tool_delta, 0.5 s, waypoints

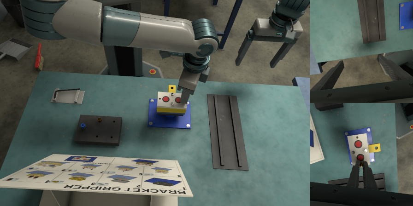R 123 630 399, 0 100 0, 35 0 94, 11. L 374 591 525, 0 100 0, -100 0 5, 112. Base. Camera 756, 3 86 51, 100 -3 0

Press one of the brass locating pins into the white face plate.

R500500514500500500489 L501500500500500500500 B500500500
